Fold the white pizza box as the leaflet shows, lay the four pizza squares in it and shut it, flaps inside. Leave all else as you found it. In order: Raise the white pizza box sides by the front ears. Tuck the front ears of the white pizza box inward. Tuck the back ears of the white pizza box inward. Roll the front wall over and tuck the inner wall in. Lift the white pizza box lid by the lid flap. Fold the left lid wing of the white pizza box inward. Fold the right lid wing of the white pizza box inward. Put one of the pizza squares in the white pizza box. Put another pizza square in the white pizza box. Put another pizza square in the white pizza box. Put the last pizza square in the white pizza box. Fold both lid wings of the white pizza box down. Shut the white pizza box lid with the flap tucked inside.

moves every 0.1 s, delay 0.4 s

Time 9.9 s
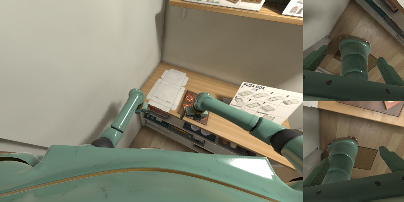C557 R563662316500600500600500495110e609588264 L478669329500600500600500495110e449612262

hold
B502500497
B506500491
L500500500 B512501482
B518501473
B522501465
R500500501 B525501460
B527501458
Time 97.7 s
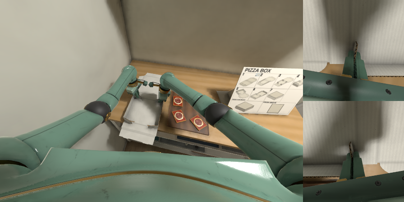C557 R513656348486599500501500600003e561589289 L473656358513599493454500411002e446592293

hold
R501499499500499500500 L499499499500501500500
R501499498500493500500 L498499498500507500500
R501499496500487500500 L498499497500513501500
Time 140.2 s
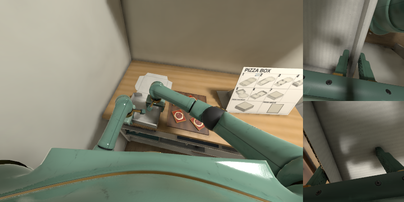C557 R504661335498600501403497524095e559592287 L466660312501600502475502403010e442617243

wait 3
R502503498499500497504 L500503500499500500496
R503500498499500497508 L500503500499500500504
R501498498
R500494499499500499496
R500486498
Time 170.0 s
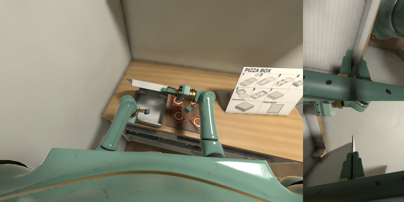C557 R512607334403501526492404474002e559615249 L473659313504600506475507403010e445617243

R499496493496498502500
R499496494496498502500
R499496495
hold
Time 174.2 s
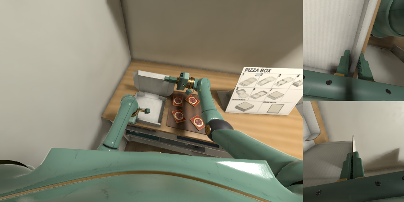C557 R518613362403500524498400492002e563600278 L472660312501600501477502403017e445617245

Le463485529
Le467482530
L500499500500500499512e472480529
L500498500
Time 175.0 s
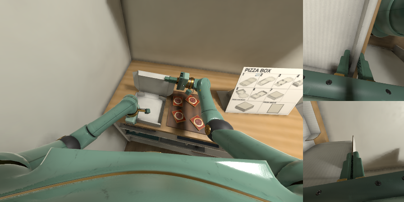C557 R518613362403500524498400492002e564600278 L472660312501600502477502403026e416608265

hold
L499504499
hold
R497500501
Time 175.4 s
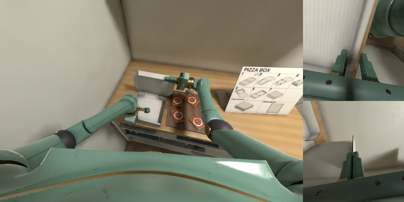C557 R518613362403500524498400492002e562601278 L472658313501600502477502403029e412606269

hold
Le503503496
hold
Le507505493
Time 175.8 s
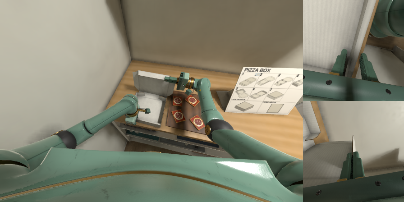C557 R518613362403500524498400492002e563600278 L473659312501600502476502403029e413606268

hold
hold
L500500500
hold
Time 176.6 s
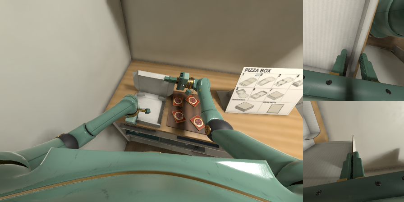C557 R518613362403500524498400492002e563600278 L473659312501600502476502403029e416608265

L521479495
L518477497501495498500
L515476500502488496508
L511481504502484495500
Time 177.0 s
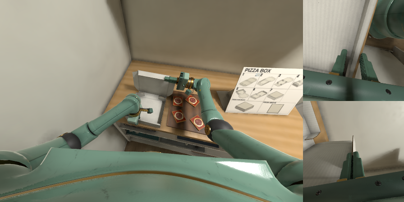C557 R518613362403500524498400492002e564600278 L477656311501600502477502403029e418608266

L509488508502484495515
L508492512503484495500
L507493514503484495522
L506493515503484495500e508503498
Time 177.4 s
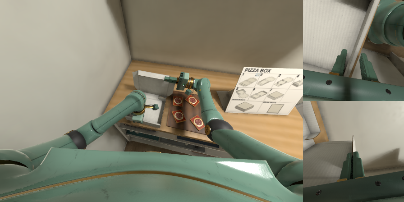C557 R518613362403500524498400492002e563600278 L484647310505600504487505401029e423608269

L506494516503484494507
L506497517503484494500
L505498519504483495508
L506499520504483495500
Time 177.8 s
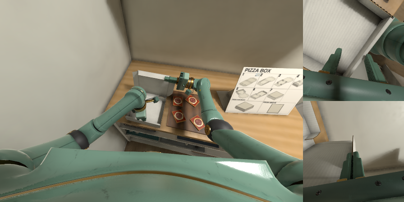C557 R518613362403500524498400492002e563600278 L488643315510599510511509401051e425609269

L506501520504484495507
L505502520503484495500
L505502520503484494507
L505501519503484494500
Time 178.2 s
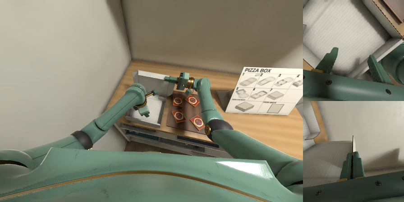C557 R518613362403500524498400492002e563600278 L490642323515597517535511407066e429609269

L505501519504484495508
L505500520504484495500
L504500521504484495507
L504501520503484494500
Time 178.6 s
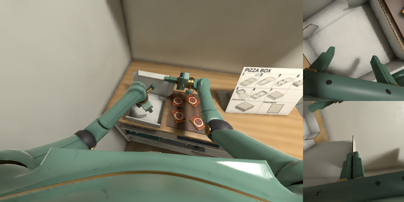C557 R518613362403500524498400492002e563600278 L492643332517595525557511418080e432609270

L505501520503484494507
L505501520504484495500
L505501520504484495507
L503502520503484495500
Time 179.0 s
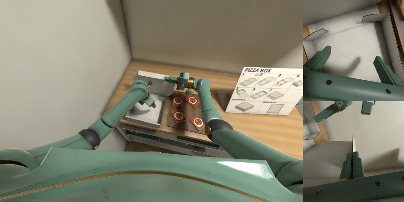C557 R518613362403500524498400492002e563600278 L494643340517593533575510434095e435609271

L503501520503484495500
L503501520504484495500
L504501520504484495500
L502500514502489496500
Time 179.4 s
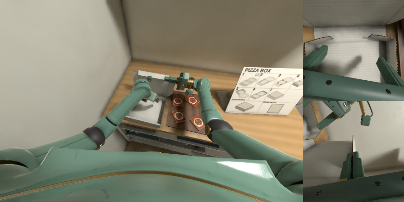C557 R518613362403500524498400492002e563600278 L496644349516590541589506454109e440608272

L501499506501495498500
hold
hold
hold
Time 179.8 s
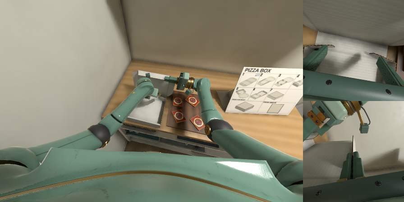C557 R518613362403500524498400492002e563600278 L497645357512587548597501475109e445607274

L501501505
R500501499 L502502510500501500500
L503502512
R500501500 L503503512500502500500
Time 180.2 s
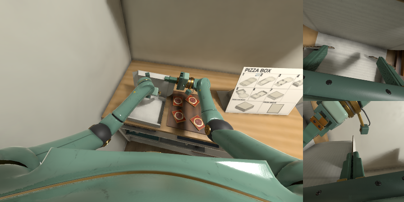C557 R518613362403500524498400492002e563600278 L497645358512587549597500477109e446606275

R500501500 L504505511
L503508510
L501509506
L500509503
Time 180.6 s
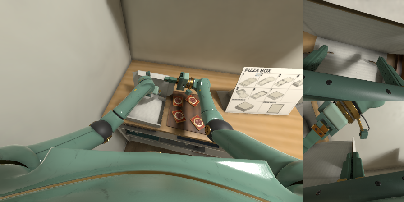C557 R518613362403500524498400492002e563601277 L498646362512587548597500476109e447604277

L500509500499500500500
L500509498498500501500
L499510495496500501500
L498511492495500501500
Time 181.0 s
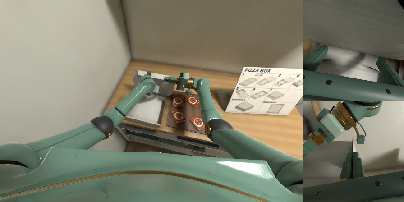C557 R518613362403500524498400492002e563600278 L499649365512587548597500475109e449602281

L498508492494500501500
L498506493494500502500
L498505494494500502500
L498505493494500501500
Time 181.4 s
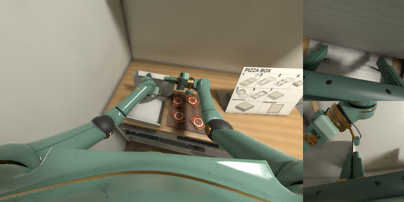C557 R518613362403500524498400492002e563600278 L499653364511589545597500475109e450601281

L498506493494500501500
L498506493494500501500
L497506493495499501500
L497506493495499501500
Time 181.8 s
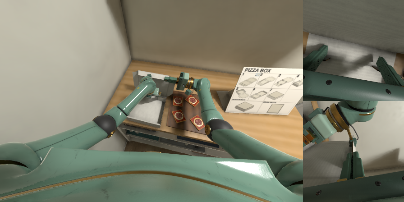C557 R518613362403500524498400492002e563600278 L498655362509592537597500475109e451601282

L497507494495500501500
L498507495496500501500
L498507494496500501500
L498508494496500501500
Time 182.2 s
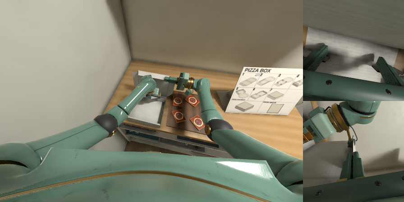C557 R518613362403500524498400492002e563600278 L498656359508595531597500476109e453600283

L498508494495500501500
L498509494495500501500
L498509495
hold
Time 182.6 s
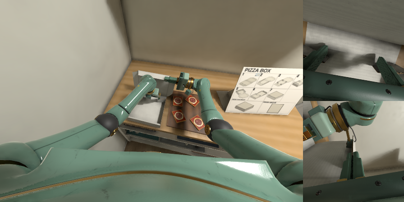C557 R518613362403500524498400492002e563600278 L497657357507597525597500475109e454599283

hold
hold
R500500500
R500498500 L499507499
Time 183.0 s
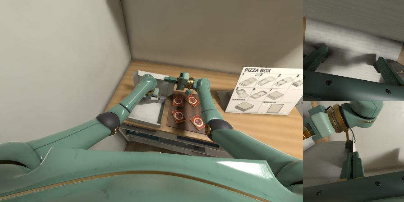C557 R518613362403500524498400492002e563600278 L497657356505598521597500475109e455598284

R500496500 L499506499
R500495500
R500494500 L498505499
R500494500
R500494500
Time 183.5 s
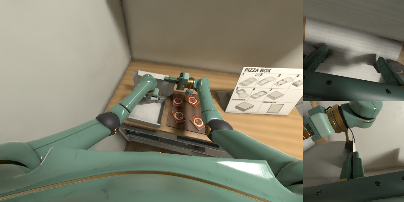C557 R518613362403500524498400492002e563601278 L497657356505598520597500475109e455598284

R500494500
R500494500
R500494500
R500494500
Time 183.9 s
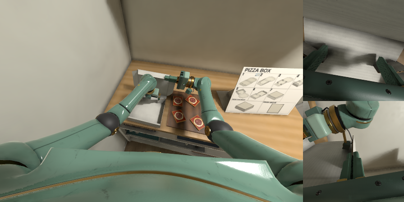C557 R518611362403500524498400492002e563601277 L497657356505598520597500475109e455599284

R501493500
R501493500
R501493499
R501493499
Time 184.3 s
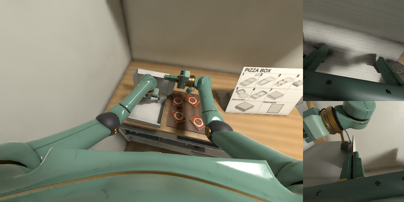C557 R518609361403500524498400493002e564601277 L497657356505598520597500475109e455599284

R500493500
R501493500
R501492500
R501493500
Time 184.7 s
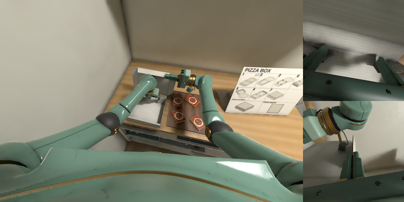C557 R518607361403500524498400493002e564602276 L497657355505598520597500475109e455599284

hold
hold
hold
hold
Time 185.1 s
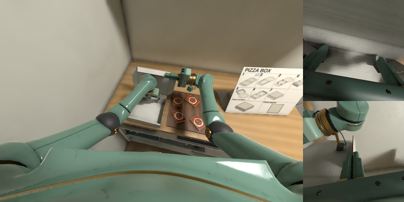C557 R518605361403501524498400493002e564602276 L497657355505598520597500475109e455599284

hold
L499505499500500500489
L498506498
L499505498
R500498500
L499505498500500499485
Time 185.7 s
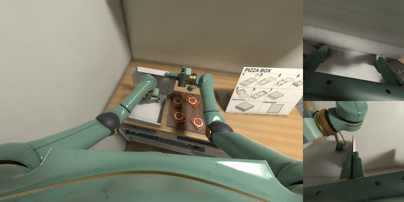C557 R518604361403501524498400493002e564602276 L497657355505598520597500475109e455598284

L499506498501500499500
L499506498502499498485
L499507497502499498500
L500507497503500498500
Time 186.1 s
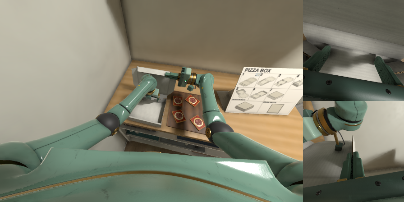C557 R518604361403501524497400493002e564602276 L497657355504598521597501475098e455599283

L500507497504500498500
R499498499 L499507497504500499500
R498498496502500501500 L499507497505500499500
R497497494 L499506497506501499500
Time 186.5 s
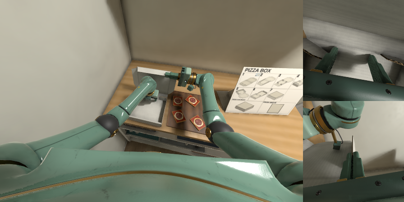C557 R518604361403501524497400493002e564602276 L496659355505597523597501476068e454600282

R496496493 L499506497507501499500
R495496491502500500500 L499506497506500499500e489506492
R495495489503500500500 L499506497506500500500
R495495487503500501500 L499506497506500500500
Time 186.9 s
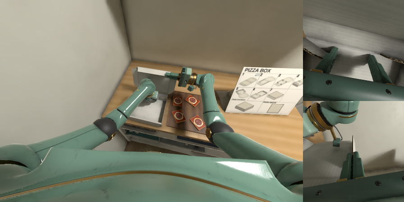C557 R518604360403501524497400492002e564602275 L496659355508595530597499476067e451603279

R495495487503500501500 L499506497506501500500
R494496486 L499506497506501499500
R494496486503499501500 L499506497506500499500
R495495486503499501500 L499506497506500500500
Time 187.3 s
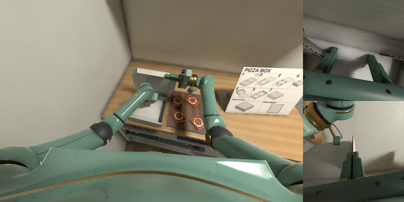C557 R517604357403501524496400491002e564605271 L496659355511591539597499476068e447606276

R495496486503499500500 L499505498506500500500
R494497485503499500500 L499505498505500500500
R494497484503499501500 L499505498504500500500
R495498484503499501500 L499506498503500500500
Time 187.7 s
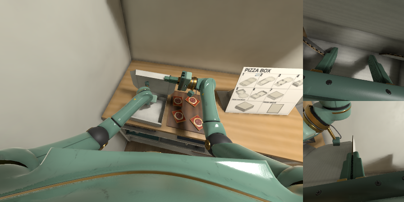C557 R516603351403501525496401489002e563608266 L496659354513586548597499476068e443608272

R495498485503499501500 L499506498503500501500
R495498486503499501500 L500506498502500501500
R495499486503499501500
R495499485503499500500
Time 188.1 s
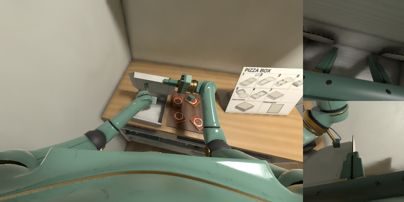C557 R514602345403501525495401486002e563611260 L496659354515582556597499476068e441610269

R495500485503499500500
R496500487503498501500 L499506499
R496500490503498501500 L499506499
R497499493
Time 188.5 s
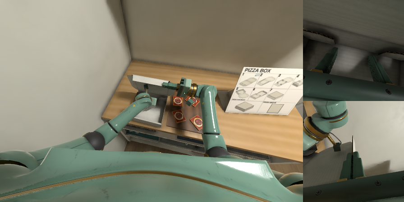C557 R513603339403501525495401484002e562613254 L497659354516579559597499476067e440610268

R497499494
R497499495
hold
R498498498
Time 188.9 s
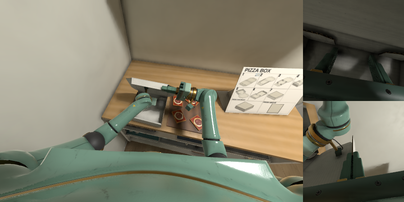C557 R512604334403501526494402482002e561615249 L497659354516579559597499476068e440610268

hold
hold
hold
hold
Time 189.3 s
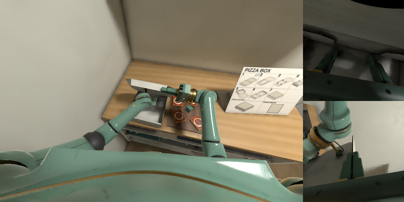C557 R511604333403501526494402481002e560615247 L497659354516579559597499476068e440610268

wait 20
R499499501
R499500504 L499505500
R500501505500498501500
R500502506 L499504500
R500502506499499501500 L499504499
R499503506 L499503499
R499503505499499501500
